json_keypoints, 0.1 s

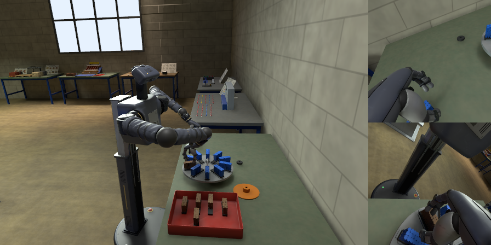R 377 -69 959, 0 -1 -100, -92 39 0, 38, tips 14 20 124, 24 73 126, 6 73 125, -10 40 66, -21 39 60. L 280 405 915, 10 -30 -95, -95 -32 0, 45, tips 15 -17 124, 24 -77 125, 7 -76 125, -10 -40 66, -21 -39 60. Base. Camera 761 -1270 1645, -31 89 -33, 95 32 -3
{"right": {"points": [376.9, -68.7, 1079.1, 403.9, -80.8, 959.2, 350.1, -57.8, 959.0], "thumb": [14.5, 19.9, 124.4], "index": [23.8, 73.2, 125.6], "middle": [6.3, 73.5, 125.0], "ring": [-9.6, 40.0, 66.2], "little": [-21.0, 38.6, 59.7]}, "left": {"points": [267.5, 441.0, 1028.4, 249.3, 394.8, 914.5, 310.5, 415.3, 914.7], "thumb": [14.8, -16.9, 124.2], "index": [23.6, -76.6, 124.9], "middle": [6.6, -76.3, 125.2], "ring": [-9.9, -40.0, 65.9], "little": [-21.4, -38.6, 59.8]}, "base": [0.0, 0.0, 0.000]}

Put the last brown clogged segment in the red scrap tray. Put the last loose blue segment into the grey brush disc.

{"right": {"points": [367.8, -46.7, 1081.0, 390.8, -65.0, 961.0, 345.2, -27.8, 961.0], "thumb": [14.4, 19.7, 124.3], "index": [23.8, 73.3, 125.6], "ring": [-9.7, 40.0, 65.6], "little": [-20.8, 38.7, 59.7]}, "left": {"points": [250.2, 465.7, 1021.2, 243.9, 413.4, 908.6, 299.4, 446.8, 908.6], "thumb": [14.8, -16.1, 124.1], "middle": [6.6, -76.4, 125.1], "ring": [-9.9, -39.9, 65.8], "little": [-21.2, -38.6, 59.8]}, "base": [0.0, 0.0, -0.001]}
